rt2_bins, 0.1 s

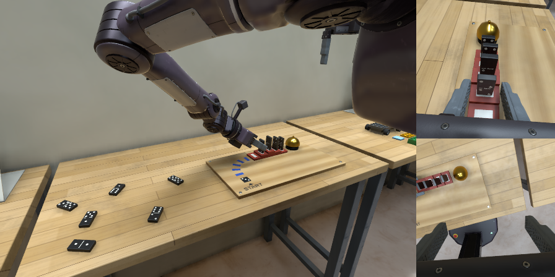R 481 -174 337, 0 0 -100, 0 -100 0, 110. L 516 69 58, 16 -81 -57, -98 -19 0, 44. Base. Camera -148 397 379, 91 -19 -38, -22 -98 -2

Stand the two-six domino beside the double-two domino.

0 128 128 128 128 128 128 0 128 130 130 128 128 128 154 128 128 128
